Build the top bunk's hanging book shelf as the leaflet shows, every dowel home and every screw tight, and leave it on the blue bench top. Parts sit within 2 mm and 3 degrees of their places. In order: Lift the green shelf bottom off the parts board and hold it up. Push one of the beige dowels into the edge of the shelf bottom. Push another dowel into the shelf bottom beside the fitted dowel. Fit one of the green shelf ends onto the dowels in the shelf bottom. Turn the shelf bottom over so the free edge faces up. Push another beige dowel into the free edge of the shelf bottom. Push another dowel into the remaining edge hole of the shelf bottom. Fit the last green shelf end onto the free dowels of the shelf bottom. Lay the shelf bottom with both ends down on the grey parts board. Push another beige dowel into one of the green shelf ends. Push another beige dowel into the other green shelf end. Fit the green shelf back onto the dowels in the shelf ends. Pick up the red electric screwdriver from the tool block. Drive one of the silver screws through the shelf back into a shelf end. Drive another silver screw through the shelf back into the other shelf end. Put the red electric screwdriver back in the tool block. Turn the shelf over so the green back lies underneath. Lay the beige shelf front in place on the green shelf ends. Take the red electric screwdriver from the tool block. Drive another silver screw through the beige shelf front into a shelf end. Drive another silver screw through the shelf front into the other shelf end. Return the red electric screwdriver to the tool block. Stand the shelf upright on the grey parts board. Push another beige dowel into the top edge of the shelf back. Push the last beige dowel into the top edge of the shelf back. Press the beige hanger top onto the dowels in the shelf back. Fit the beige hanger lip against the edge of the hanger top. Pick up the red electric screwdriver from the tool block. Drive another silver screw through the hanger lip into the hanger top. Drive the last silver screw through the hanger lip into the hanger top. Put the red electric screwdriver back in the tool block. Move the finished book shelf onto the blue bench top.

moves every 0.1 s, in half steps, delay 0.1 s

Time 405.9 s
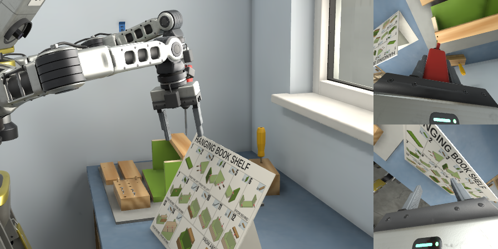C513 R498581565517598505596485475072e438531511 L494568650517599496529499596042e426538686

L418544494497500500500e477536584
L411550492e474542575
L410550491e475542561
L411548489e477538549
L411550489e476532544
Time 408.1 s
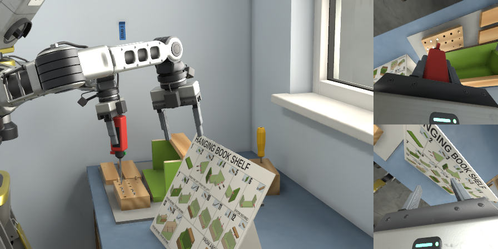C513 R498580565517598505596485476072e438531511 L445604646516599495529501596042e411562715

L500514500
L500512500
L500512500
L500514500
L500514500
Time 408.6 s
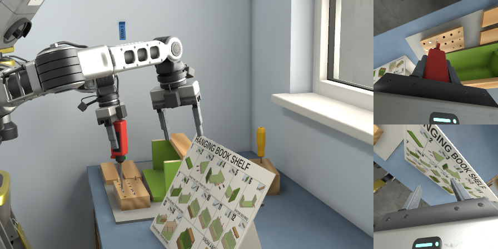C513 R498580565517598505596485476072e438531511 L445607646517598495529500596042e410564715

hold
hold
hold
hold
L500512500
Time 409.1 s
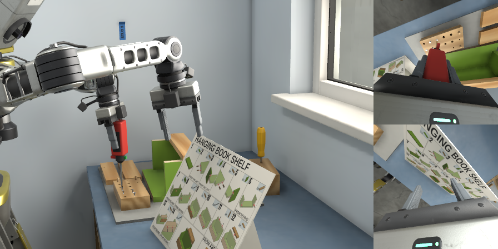C513 R498580565517598505596485476072e438531511 L445607646517598496528499596042e410564715

L500502500
L500490500
L500478500
L499468499
L499460499e507474496
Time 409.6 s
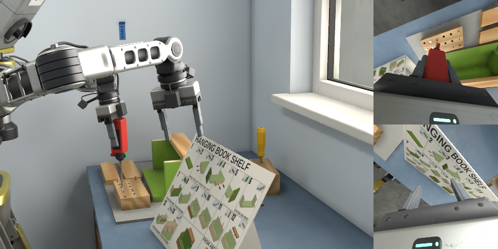C513 R498580565517598505596485475072e438531511 L445603646517598495529500596042e411562715

L500454500e506468500
L500454500
L500460500
L500476500
hold
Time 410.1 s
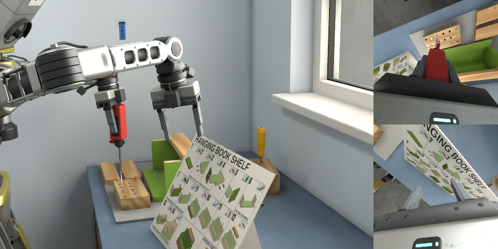C513 R498580565517598505596485475072e438531511 L445593646517598495529500596042e412556714

hold
L500498500
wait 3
L521486502
L544472503
L566458504
L580450508
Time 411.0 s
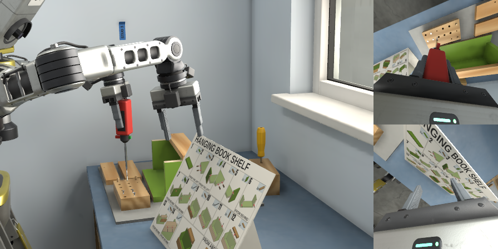C513 R498580565517598505596485476072e438531511 L454588647516599495529500596042e414553712

L586446508
L587446506
L587446506
L589446508501500499500
L589446508
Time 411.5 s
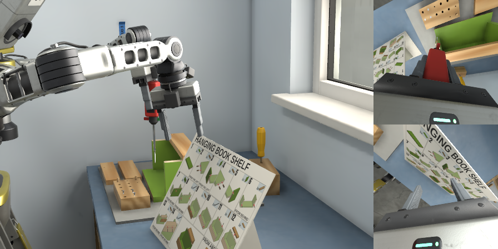C513 R498580565517598505596485476072e438531511 L477574649516599495529500596042e421544700

L586446508
L579450506
L572456507
L554476505
L531500504
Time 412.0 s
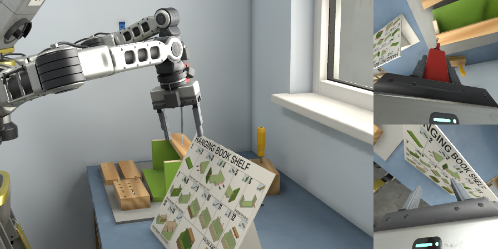C513 R498580565517598505596485475072e438531511 L497564650515599495529501596042e426534681

L514510503
L506506503
hold
hold
hold
hold
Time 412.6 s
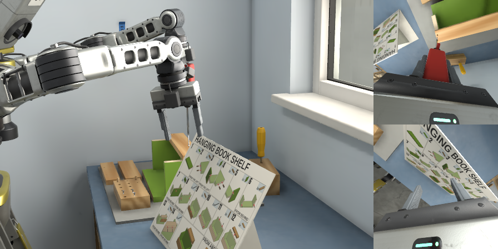C513 R498580565517598505596485476072e438531511 L499565651516599495529500596042e427535679

hold
L497510500
L497524500
L499526501
L497518500
L497512500
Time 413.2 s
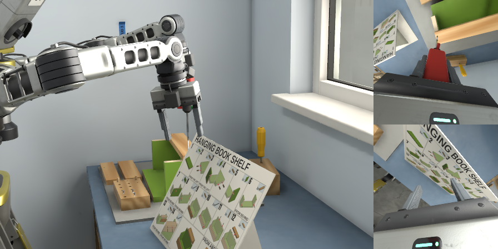C513 R498581565517598505596485476072e438531511 L498570651516599495529500596042e427538682

L499508501
L500510500e498500504
L500514500e500502506
L499516499e501508507
L499518499e501508507
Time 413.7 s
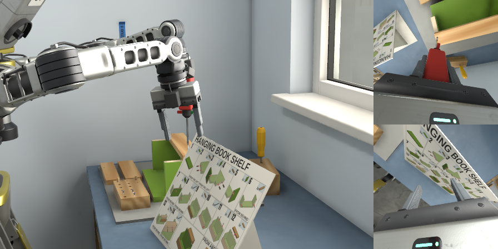C513 R498580565517598505596485476072e438531511 L498574651516599495529500596042e427540684

L499518501e498508507
L499514501e501508504
L499512501500500503500
L497516500
L497520500
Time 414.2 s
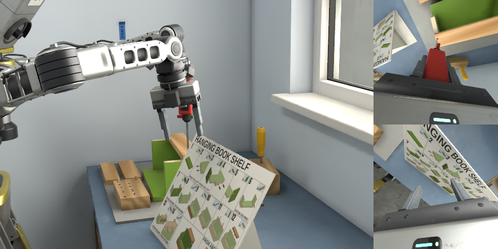C513 R498580565517598505596485476072e438531511 L498577651517598495529500596042e427541685

L497524503
L499526501500500506500
hold
L499526499
hold
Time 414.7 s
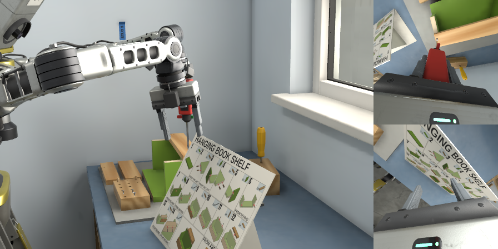C513 R498580565517598505596485476072e438531511 L498577651518598496528499596042e427542685

hold
L496526498
L496526498
hold
L499526499
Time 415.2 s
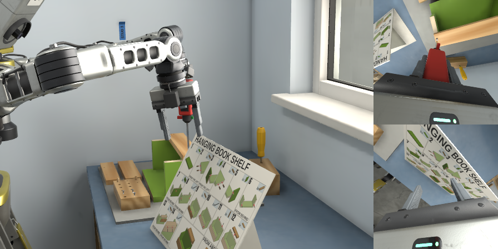C513 R498580565517598505596485475072e438531511 L498578651518598496528499596042e427542685

hold
L496526498
L496526498
L496526498
hold
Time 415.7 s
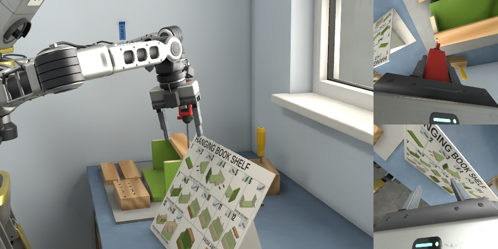C513 R498580565517598505596485475072e438531511 L498578651518598496528499596042e427542686

L497526497
hold
L496528498
hold
hold
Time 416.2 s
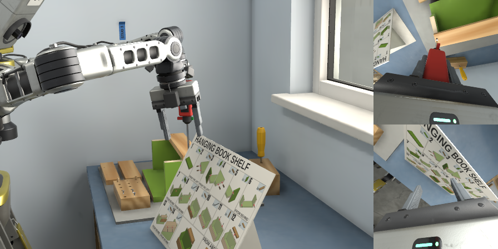C513 R497580565517598505596485476072e438531511 L498578651518598496528499596042e427542686

L499528499
hold
L497528497
hold
L496528498
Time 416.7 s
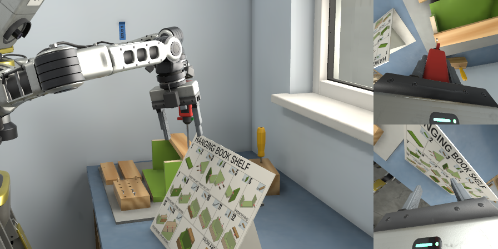C513 R497580565517598505596485476072e438531511 L498579651518598496527499596042e427543685

hold
L497528497
L497528497
L497528497
hold
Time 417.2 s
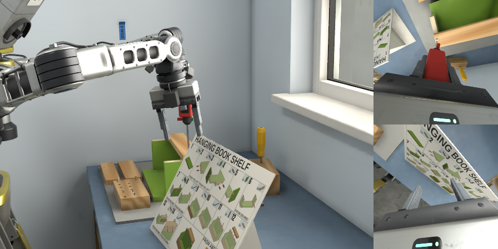C513 R497580565517598505596485476072e438531511 L498579651518598496527499596042e427543685

L497530500
hold
L497530497
L497530497
hold
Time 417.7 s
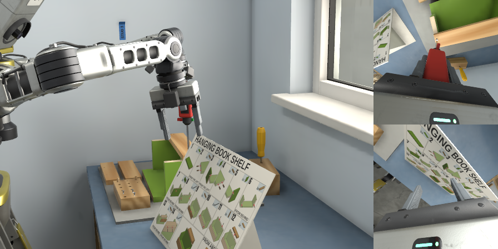C513 R497580565517598505596485476072e438531511 L498579651518598496527499596042e427543686

hold
L499530499
hold
L497530497
L497530497
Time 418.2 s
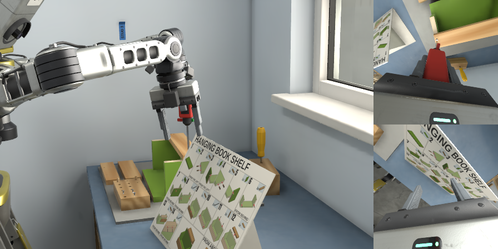C513 R497580565517598505596485476072e438531511 L498580651518598496527499596042e427543686

hold
hold
L497530497
hold
L497530497
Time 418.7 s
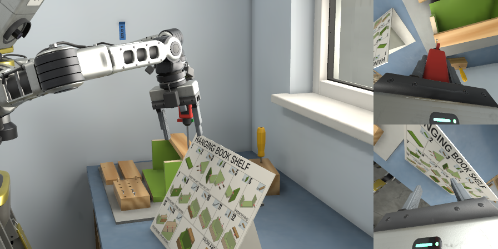C513 R497580565517598505596485476072e438531511 L498580651518598496527499596042e427543686

L499530499
L499532499
hold
L497532497
hold
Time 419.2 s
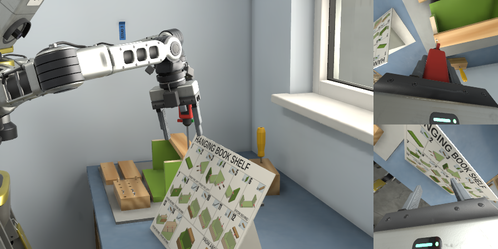C513 R497580565517598505596485476072e438531511 L498580651518598496527499596042e427543686

hold
L499532499
hold
L497534497
hold
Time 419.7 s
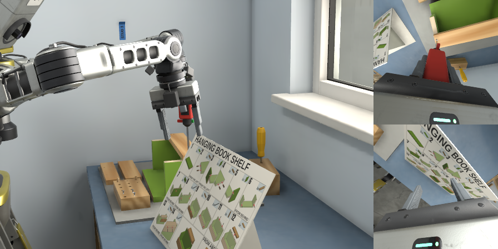C513 R497580565517598505596485476072e438531511 L498581651518598496527499596042e427544686

hold
L499534499
hold
L499534499
hold
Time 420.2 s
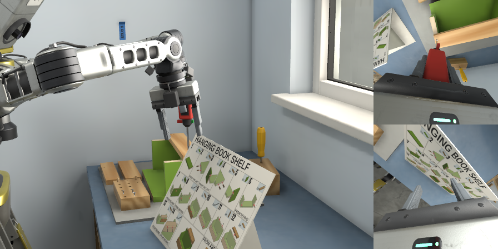C513 R497580565517598505596485476072e438531511 L498581651518598496527499596042e427544686

L499536499500504508500
hold
hold
hold
L496536498
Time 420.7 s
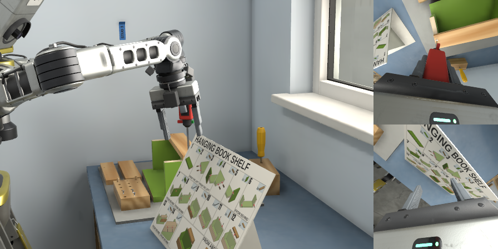C513 R497580565517598505596485475072e438531511 L498581651517598496527499596042e427544685

hold
L499536499
L499536499
hold
L497538497
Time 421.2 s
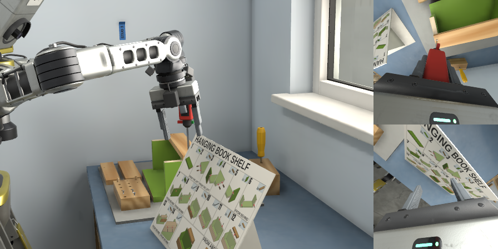C513 R497580565517598505596485475072e438531511 L498581651517598497527498596042e427544685

hold
hold
L499538499
hold
L499538499
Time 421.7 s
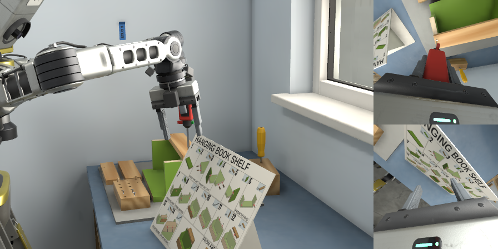C513 R497580565517598505596485476072e438531511 L498582651517598497527499596042e427544685

L499540499
hold
hold
L499540499
hold
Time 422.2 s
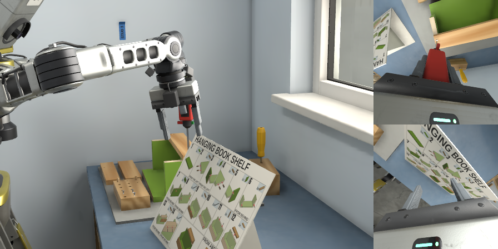C513 R497580565517598505596485475072e438531511 L498582651517598497527499596042e427544685

L499540499
L499540499
L499540499
L499540499
L499542499
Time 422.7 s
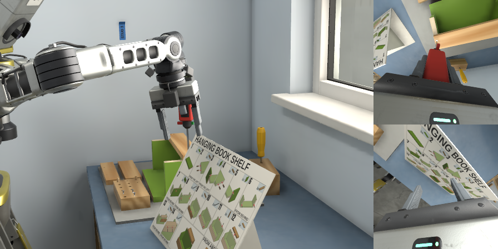C513 R497580565517598505596485475072e438531511 L498582651517598497526499596042e427545686

hold
hold
L499542499
hold
hold
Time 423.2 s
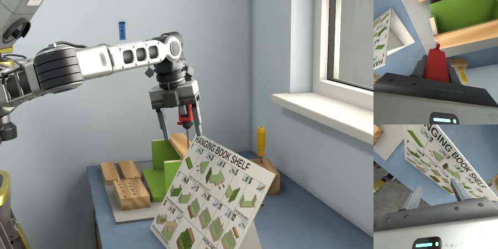C513 R497580565517598505596485475072e438531511 L498583651517598497526499597042e427545686

L499542499
hold
hold
hold
hold
hold
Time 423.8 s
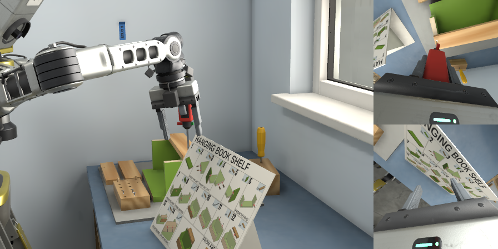C513 R497580565517598505596485475072e438531511 L498583651517598497526499597042e427545686

hold
hold
hold
hold
hold
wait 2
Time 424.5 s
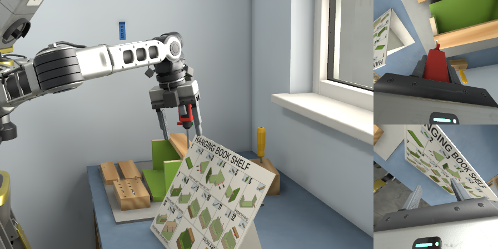C513 R497580565517598505596485475072e438531511 L498583651517598497526499596042e427545686

L503528497
L503514497498504504500
L503502497499504501500
L503490497
L503476497496504498500
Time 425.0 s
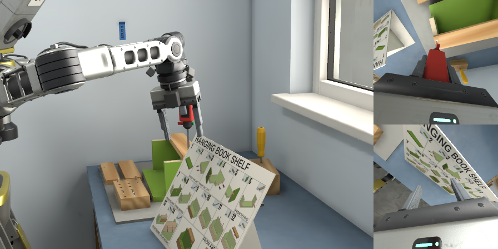C513 R498580565517598505596485475072e438531511 L498582651515599496528499596042e427544684

L497468494497502497500
L475474493
L448488488
L424512483e482518560
L407534479e479528563
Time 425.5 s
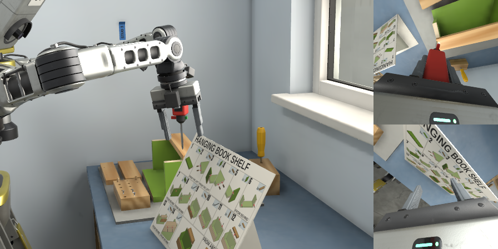C513 R498580565517598505596485476072e438531511 L489578648517598495529499596042e425545693

L400546477e475532561
L400546477
L399544476
L399546476498500504500
L400544477
